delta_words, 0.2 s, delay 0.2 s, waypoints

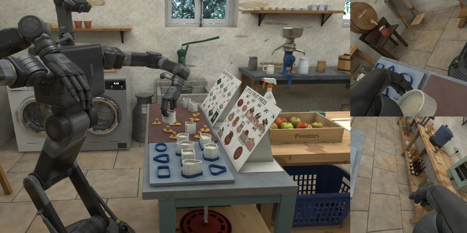R -296 225 826, 0 100 0, 89 0 -45, 96, tips 15 -12 123, 21 106 124, 4 106 125, -13 107 122, -28 104 102. L -32 449 1401, 0 100 -1, 48 1 88, 40, tips 15 -18 124, 24 -73 125, 6 -73 125, -10 -43 56, -22 -42 51. Base. Camera 587, 0 32 95, 100 0 0

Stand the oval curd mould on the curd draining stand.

R right 0 L left 6 near 29 cw 10 close 15t502481496i499510498m499509497r500500500l501501501 B500500500
